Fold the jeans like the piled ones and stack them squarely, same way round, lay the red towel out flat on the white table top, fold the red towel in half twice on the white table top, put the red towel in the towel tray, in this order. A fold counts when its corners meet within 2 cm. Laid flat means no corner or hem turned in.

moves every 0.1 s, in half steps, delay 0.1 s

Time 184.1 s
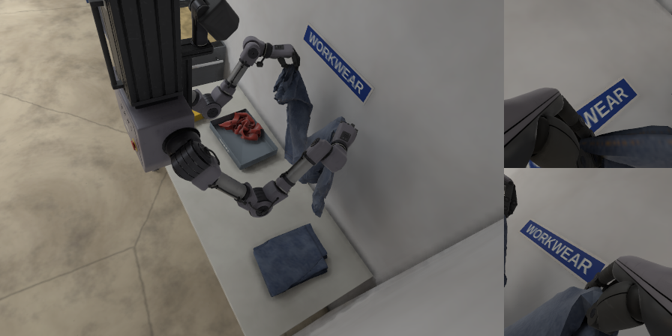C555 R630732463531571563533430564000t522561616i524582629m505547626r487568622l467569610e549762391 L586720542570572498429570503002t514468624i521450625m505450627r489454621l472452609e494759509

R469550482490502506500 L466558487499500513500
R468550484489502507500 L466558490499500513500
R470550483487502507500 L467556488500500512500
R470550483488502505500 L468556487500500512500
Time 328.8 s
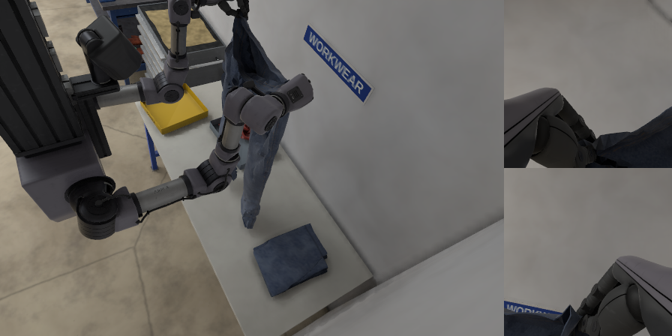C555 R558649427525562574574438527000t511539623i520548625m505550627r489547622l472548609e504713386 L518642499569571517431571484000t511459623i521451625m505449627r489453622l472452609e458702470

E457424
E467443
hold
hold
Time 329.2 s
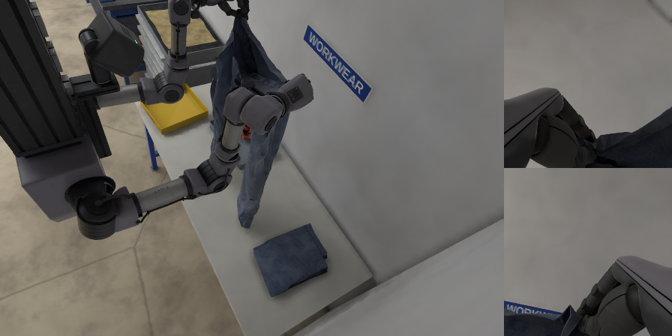C555 R558649427525562574574438527000t511539623i520548625m505550627r489547622l472548609e504713386 L518642499569571517431571484000t511459623i521451625m505449627r489453622l472452609e458702469

hold
hold
hold
hold
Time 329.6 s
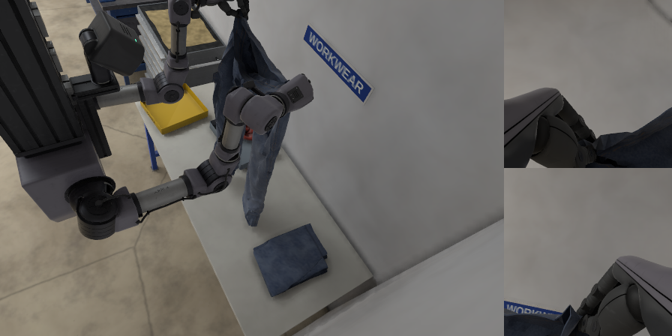C555 R558649427525562574574438527000t511539623i520548625m505550627r489547622l472548609e504713386 L518642499569571517431571484000t511459623i521451625m505449627r489453622l472452609e458702469

hold
hold
hold
hold
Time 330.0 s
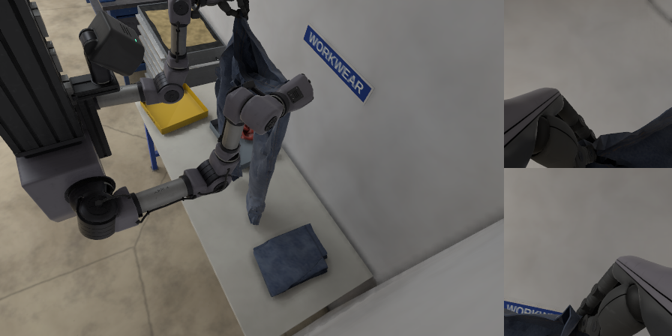C555 R558649427525562574574438527000t511539623i520548625m505550627r489547622l472548609e504713386 L518642499569571517431571484000t511459623i521451625m505449627r489453622l472452609e458702469

hold
hold
hold
hold
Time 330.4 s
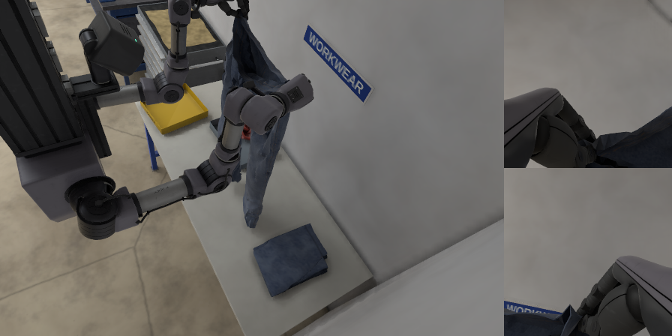C555 R558649427525562574574438527000t511539623i520548625m505550627r489547622l472548609e504713386 L518642499569571517431571484000t511459623i521451625m505449627r489453622l472452609e458702469

hold
hold
hold
hold
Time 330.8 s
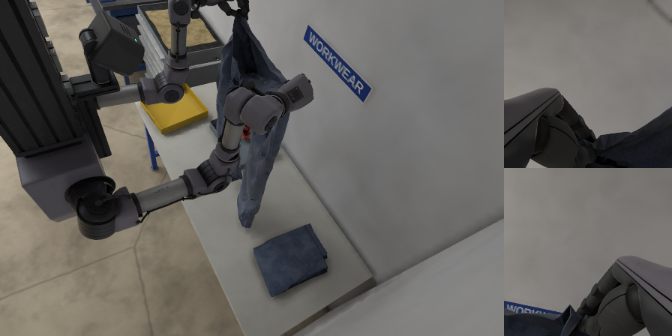C555 R558649427525562574574438527000t511539623i520548625m505550627r489547622l472548609e504713386 L518642499569571517431571484000t511459623i521451625m505449627r489453622l472452609e458702469

hold
hold
hold
hold
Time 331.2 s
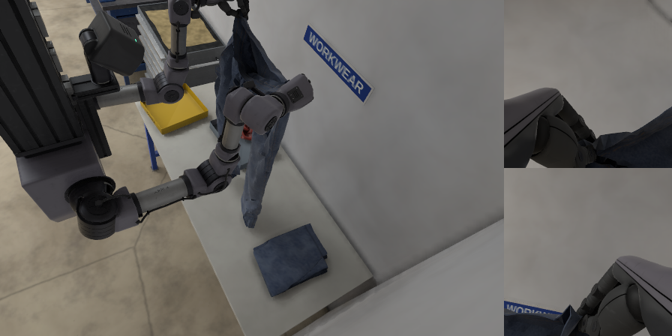C555 R558649427525562574574438527000t511539623i520548625m505550627r489547622l472548609e504713386 L518642499569571517431571484000t511459623i521451625m505449627r489453622l472452609e458702469

hold
hold
hold
hold
